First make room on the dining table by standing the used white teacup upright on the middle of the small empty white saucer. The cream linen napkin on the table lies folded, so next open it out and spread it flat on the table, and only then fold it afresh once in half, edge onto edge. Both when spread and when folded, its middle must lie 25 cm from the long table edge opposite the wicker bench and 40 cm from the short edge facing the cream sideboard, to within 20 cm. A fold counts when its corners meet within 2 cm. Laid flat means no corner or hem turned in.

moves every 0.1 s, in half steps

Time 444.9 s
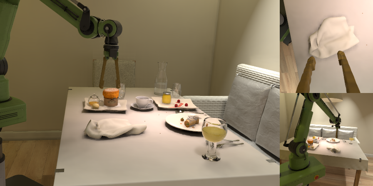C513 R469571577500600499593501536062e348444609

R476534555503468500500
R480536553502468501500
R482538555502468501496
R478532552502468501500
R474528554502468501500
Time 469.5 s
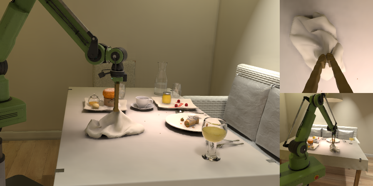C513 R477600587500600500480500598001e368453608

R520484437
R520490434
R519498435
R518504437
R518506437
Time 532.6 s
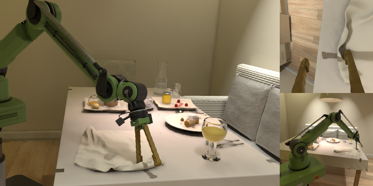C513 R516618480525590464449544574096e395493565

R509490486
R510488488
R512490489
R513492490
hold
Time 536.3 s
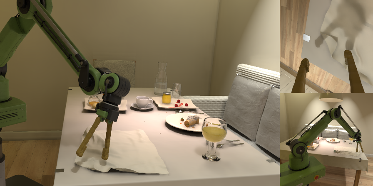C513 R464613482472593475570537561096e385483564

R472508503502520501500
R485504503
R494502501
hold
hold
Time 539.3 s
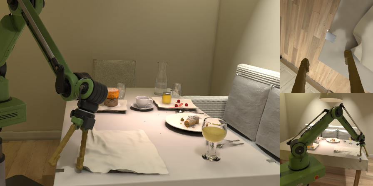C513 R446616467472591471563541567096e377481558

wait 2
R498500499
hold
R498494499
R499478502
R501466508
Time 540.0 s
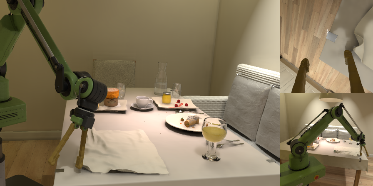C513 R445614467472591470563541567096e377480559

R508470519501496498500
R519482528503492497500
R522490536503492497500
R524496537503494497500
R523504539
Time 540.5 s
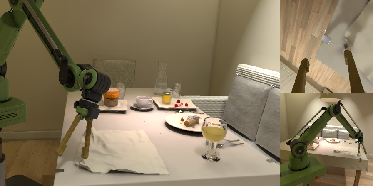C513 R450610475476592470560538570096e376475564

R522510536
R524518534
R520526526
R510534513
R502536501
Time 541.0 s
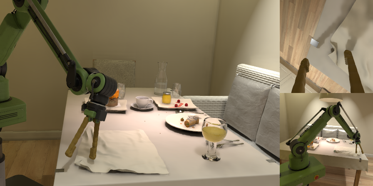C513 R455615483476592470560538570096e380477566

R492526491
R487512484
R485504480
R485502480
R485500480
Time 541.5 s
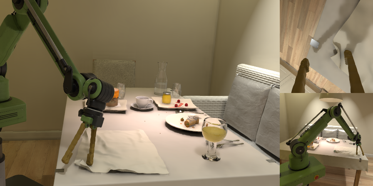C513 R452619479476593471560538571096e380479563

R485500480
R484502482
R485502483
R485500483
R487500482
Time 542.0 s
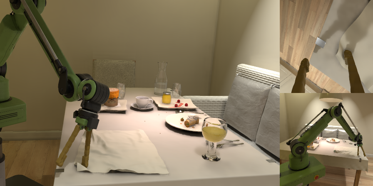C513 R449619475476593471560538571096e378479561

R485500483
R485500483
R484500482
R484500479
R484500479
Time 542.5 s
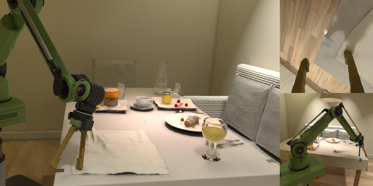C513 R445619470476593471560538571096e377479559

R484500482
R485498483
R487496482
R487490482
R490488487
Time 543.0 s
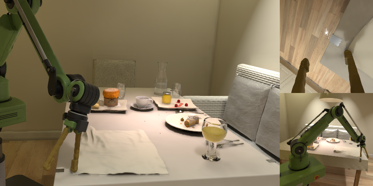C513 R441618466476593471560538571096e375479557

R492492494
R497498497
hold
hold
R497478510501502496497
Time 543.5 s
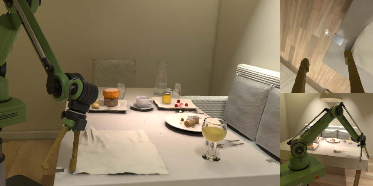C513 R441617465476593471560538571096e374479557

R493458528503504490492
R489450555501506483500
R491460578501506480496
R497468593499506479500
R502478597501506480497
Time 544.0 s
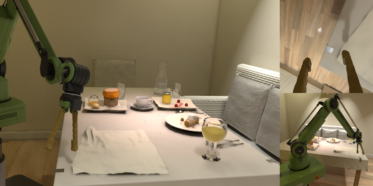C513 R439607483490595472569527567082e365464569

R506486600501506483500
R506488600500506484497
R506494600500506484500
R503496598501506483497
R505498596502506481500
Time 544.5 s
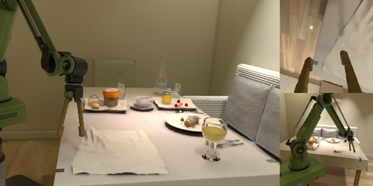C513 R441605510503596471576517563077e357454583

R506500597502506481500
R499502600504506483500
R497506603505504481496
R495506604506504479500
R495506601506504479497
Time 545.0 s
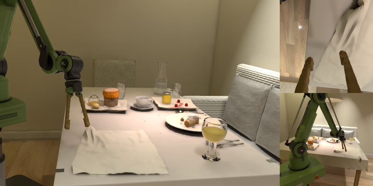C513 R441606537518594472580503559070e351447595

R495508599506504479500
R495510599506504479500
R497512603506504479500
R501514601506504479500
R498512578505504484500
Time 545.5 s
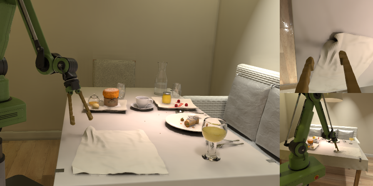C513 R441609564534591474582486556070e347444605

R496510553506502489503
R497506526
hold
hold
R500498497501500498495
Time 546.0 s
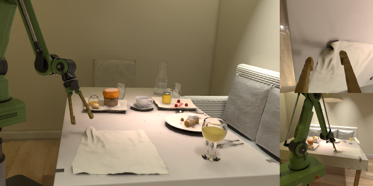C513 R441610569536590475582482555073e347444606

hold
hold
R500500497500500500505
hold
hold
hold
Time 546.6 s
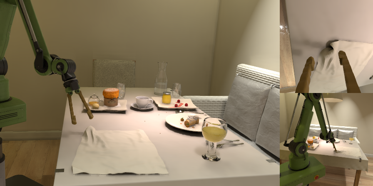C513 R441610569537590475582481555067e347444606

R501500496505506504500
R503500493509512508496
R505502491512518510500
R506504492514524511497
R509504492518526512500
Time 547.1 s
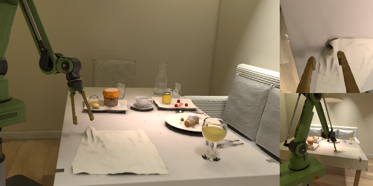C513 R442611568526594480590483540060e349444606

R508504493518526512500
R503504493517526514500
R505506494517526514495
R503506493518528512500
R503506493517528511500
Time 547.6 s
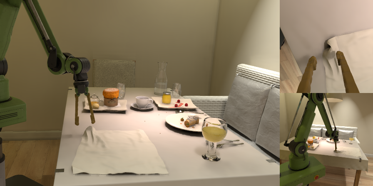C513 R444612566512599491598490515055e354447602

R504512495516526513500
R504520495513526513500
R504528495510522510500
R503532497508518509503
R501528498505514507503
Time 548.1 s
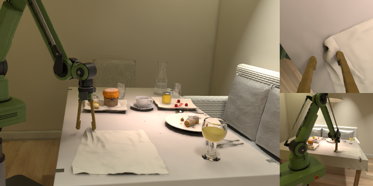C513 R445619566501600499600499494055e363452597

R498522499503510505503
R498510499502504501496
R500504497
R498500499500500500500
hold
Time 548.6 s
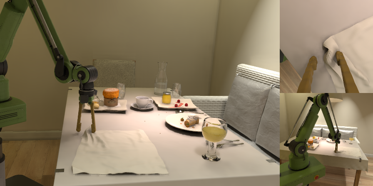C513 R445621566500600500600500491053e366454596

hold
hold
R500498497500500500493
hold
R500500497
hold
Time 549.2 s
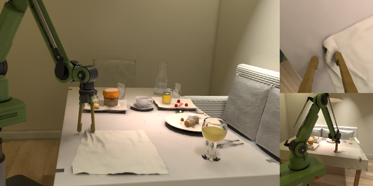C513 R445621566500600499600500491045e366454596

R500500497500500500493
hold
hold
hold
R500500500500500500493
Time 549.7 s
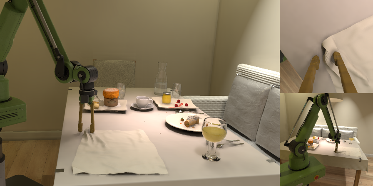C513 R445621566500600499600500491036e366454596

R501498498
hold
hold
R498500499500500500492
hold
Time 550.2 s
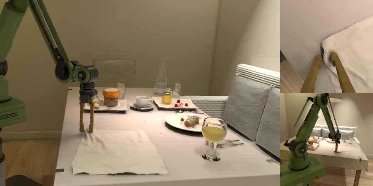C513 R445621566500600499600500491024e366454596

R501500498501500498493
hold
R500500497
R500500497500500500493
hold
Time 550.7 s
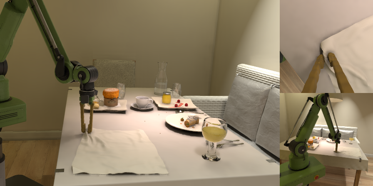C513 R446621566500600500600500491010e366454596

R501502498
hold
hold
hold
hold
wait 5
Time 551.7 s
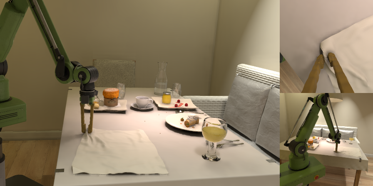C513 R446621566500600500600500491010e367455595

hold
hold
hold
hold
hold
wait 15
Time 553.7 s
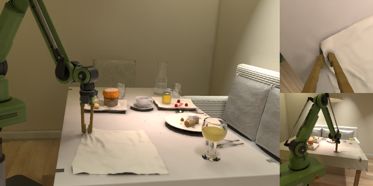C513 R446621566500600500600500491010e367455595

hold
hold
hold
hold
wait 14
R498498499502500501497
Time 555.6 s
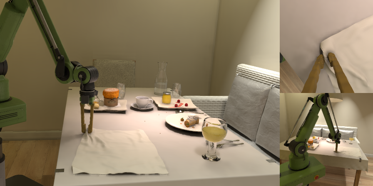C513 R446621566500600500600500491010e367455595

hold
R500500497500500500497
hold
R500500497500500500497
hold
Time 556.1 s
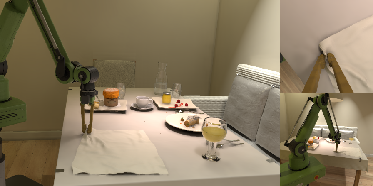C513 R446621565500600500600500491004e367455595

hold
hold
R498500499500500500505
R498500499500500500497
hold
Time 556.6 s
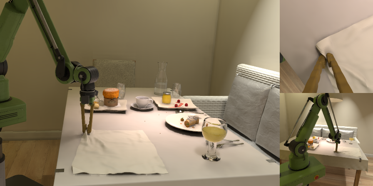C513 R446622565500600500600500491004e367455595

hold
R498498499500500500508
hold
hold
hold
R500500500500500500497
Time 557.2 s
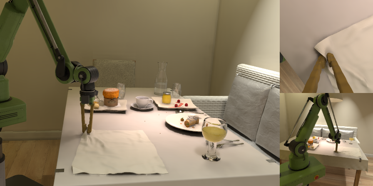C513 R446621565500600500600500491003e367455595

R501498498
R500492497500500503500
R500484497502500507500
R504476498504500508514
R505470497504500511500
